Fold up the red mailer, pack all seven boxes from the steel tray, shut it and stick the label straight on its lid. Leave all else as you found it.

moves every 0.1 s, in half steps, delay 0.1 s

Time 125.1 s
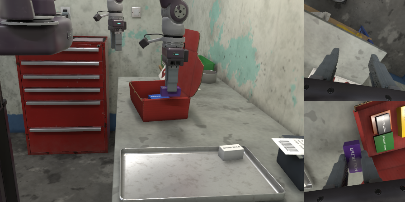C519 R517561462500600499485501599029e486442449 L460548571500600500462500592060e441425552

R486504609503490499500
R486502609502490501500
R486502609502492501500
R484504608503494499500
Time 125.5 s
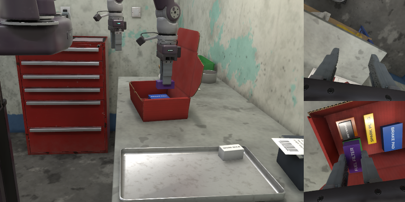C519 R513562486500600499479501598029e482446463 L460548571500600500462500592060e441425552

R485504598503496499500
R489502577
R493500550
hold
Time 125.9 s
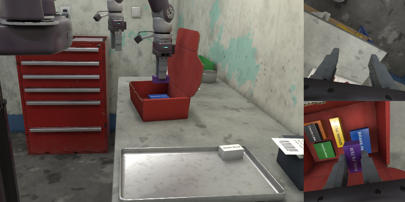C519 R510563507500600499476501597029e478452475 L460548571500600500462500592060e441425552

R499498502
hold
hold
R498530499
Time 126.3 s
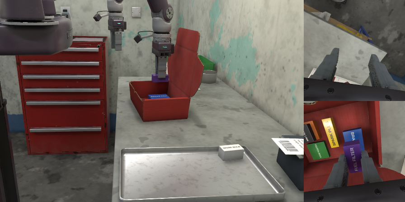C519 R510563510500600500476500597029e477453476 L460548571500600500462500592060e441425552

R498562499
R499562497
R499548497
R499532497
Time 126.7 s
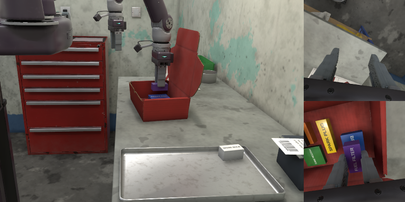C519 R510573510500600499476501597029e479461478 L460548571500600500462500592060e441425552

R497518496
R497506496
R499500497500500500514
R499500497500500500510
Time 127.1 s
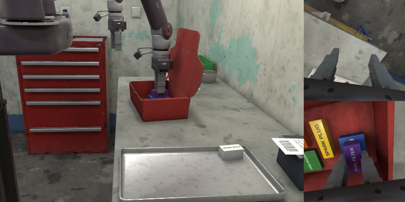C519 R509578510500600500476500597029e480465478 L460548571500600500462500592060e441425552

hold
hold
R498492499
R499466497
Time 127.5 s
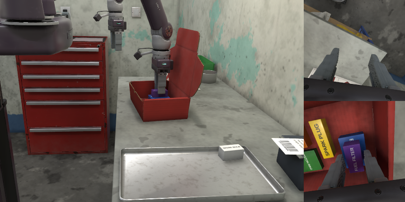C519 R510578510500600500476500597039e480466478 L460548571500600500462500592060e441425552

R499436493
R500420473
R503424448
R506450420
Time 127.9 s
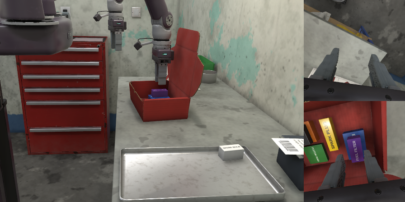C519 R510567508501600500476500597039e478455475 L460548571500600500462500592060e441425552

R509480400499500502513
R511498392
R512502390
R512502390
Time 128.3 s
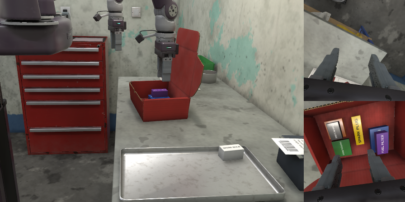C519 R513561488500600500475500597052e481446464 L460548571500600500462500592060e441425552

R509502391
R509502391
R512502390
R512502390
